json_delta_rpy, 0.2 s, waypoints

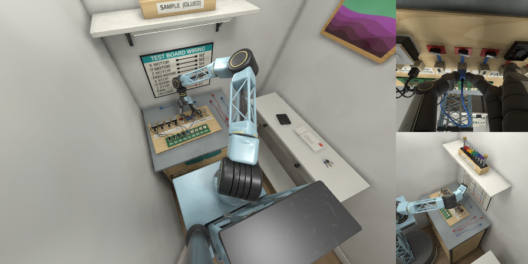R 660 -2 59, -48 -1 -87, 3 -100 -1, 7, tips 0 -15 175, 30 103 173, 0 15 178, -30 103 174. Base. Camera 5 178 900, 50 -20 -84, -37 -93 0

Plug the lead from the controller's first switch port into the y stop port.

{"arm": {"position": {"x": 0.2, "y": 0.0, "z": 2.6}, "rotation": {"roll": 0.1, "pitch": -0.1, "yaw": 0.0}, "grip": 0.00, "thumb": {"thumb_x": 0.0, "thumb_y": 25.6, "thumb_z": -14.0}, "index": {"index_x": 0.0, "index_y": 5.3, "index_z": -4.1}, "middle": {"middle_x": 0.0, "middle_y": -42.0, "middle_z": -24.9}, "ring": {"ring_x": 0.0, "ring_y": 6.0, "ring_z": -4.2}}, "base": {"forward": 0.1, "left": -0.1, "turn_left": 0.0}}
